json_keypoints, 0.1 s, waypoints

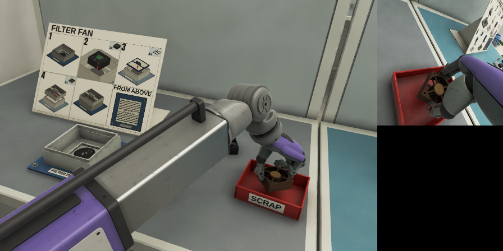R 732 -339 59, -1 3 -100, 61 -79 -2, 55, tips 14 13 122, 23 83 123, 6 83 123, -8 29 64, -17 31 56. Base. Camera 112 -354 514, 81 31 -50, 38 -92 5
{"arm": {"points": [732.7, -342.1, 178.9, 709.0, -309.2, 59.9, 754.8, -368.7, 58.1], "thumb": [14.4, 13.0, 121.9], "index": [23.5, 83.0, 123.0], "middle": [5.9, 83.1, 122.6], "ring": [-7.8, 28.9, 64.3], "little": [-16.6, 31.0, 56.1]}, "base": [0.0, 0.0, 0.000]}

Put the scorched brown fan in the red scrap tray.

{"arm": {"points": [729.8, -341.2, 156.6, 712.9, -315.4, 36.8, 749.9, -362.7, 36.5], "thumb": [16.0, 30.8, 118.7], "index": [22.8, 75.1, 123.0], "middle": [5.7, 72.8, 120.8], "ring": [-8.3, 28.3, 63.1], "little": [-16.0, 31.0, 56.8]}, "base": [0.1, -0.5, 0.000]}
